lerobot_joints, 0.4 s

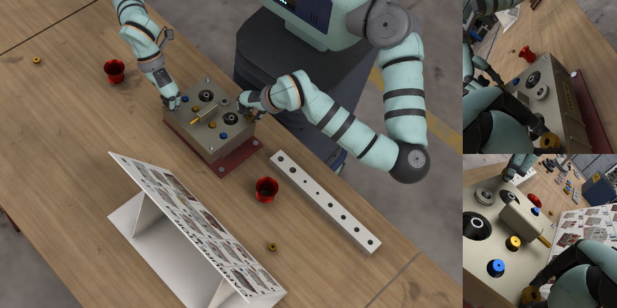R joints 49 43 -29 112 105 -97 12, 459 -98 922, 0 0 -100, 25 97 0, 7, tips 9 25 105, 14 51 105, 5 38 58. L joints 56 56 -47 136 92 -80 34, 354 68 925, 0 0 -100, -29 96 0, 8, tips 13 -23 104, 13 -50 106, 5 -38 52. Torso joints 220. Base. Camera 1057 512 2143, -42 -29 -86, -65 76 6
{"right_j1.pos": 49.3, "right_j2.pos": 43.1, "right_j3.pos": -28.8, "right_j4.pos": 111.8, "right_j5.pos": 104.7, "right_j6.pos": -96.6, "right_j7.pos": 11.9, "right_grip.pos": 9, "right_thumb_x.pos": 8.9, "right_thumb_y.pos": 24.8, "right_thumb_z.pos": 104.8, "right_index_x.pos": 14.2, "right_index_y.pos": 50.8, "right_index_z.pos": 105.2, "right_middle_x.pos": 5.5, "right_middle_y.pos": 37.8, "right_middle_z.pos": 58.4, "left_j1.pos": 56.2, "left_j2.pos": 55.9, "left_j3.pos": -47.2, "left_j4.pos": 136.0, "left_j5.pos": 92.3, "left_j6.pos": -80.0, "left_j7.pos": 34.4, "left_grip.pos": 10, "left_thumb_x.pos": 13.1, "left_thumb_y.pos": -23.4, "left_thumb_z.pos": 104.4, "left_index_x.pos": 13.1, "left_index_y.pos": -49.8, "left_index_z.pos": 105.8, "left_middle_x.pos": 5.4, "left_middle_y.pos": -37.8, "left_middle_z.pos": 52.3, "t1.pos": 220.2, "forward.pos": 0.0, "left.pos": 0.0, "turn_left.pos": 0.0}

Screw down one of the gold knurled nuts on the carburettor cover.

{"right_j1.pos": 49.3, "right_j2.pos": 43.2, "right_j3.pos": -28.7, "right_j4.pos": 111.8, "right_j5.pos": 104.7, "right_j6.pos": -96.6, "right_j7.pos": 11.9, "right_grip.pos": 16, "right_thumb_x.pos": 13.2, "right_thumb_y.pos": 20.4, "right_thumb_z.pos": 104.4, "right_index_x.pos": 12.0, "right_index_y.pos": 56.1, "right_index_z.pos": 105.1, "right_middle_x.pos": 5.5, "right_middle_y.pos": 37.7, "right_middle_z.pos": 58.5, "left_j1.pos": 56.2, "left_j2.pos": 55.9, "left_j3.pos": -47.3, "left_j4.pos": 135.9, "left_j5.pos": 92.2, "left_j6.pos": -80.1, "left_j7.pos": 34.5, "left_grip.pos": 0, "left_thumb_x.pos": 14.6, "left_thumb_y.pos": -34.4, "left_thumb_z.pos": 101.4, "left_index_x.pos": 14.2, "left_index_y.pos": -41.0, "left_index_z.pos": 102.6, "left_middle_x.pos": 5.4, "left_middle_y.pos": -37.9, "left_middle_z.pos": 52.3, "t1.pos": 220.2, "forward.pos": 0.1, "left.pos": 0.0, "turn_left.pos": 0.0}
